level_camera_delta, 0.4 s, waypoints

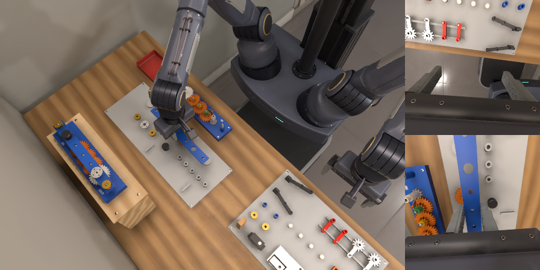R -114 907 410, 0 100 0, -74 0 -67, 27. L 323 821 214, 0 100 0, -70 0 71, 110. Base. Camera 990, -4 91 41, 100 4 0

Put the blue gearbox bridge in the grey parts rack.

R460510422500500500493
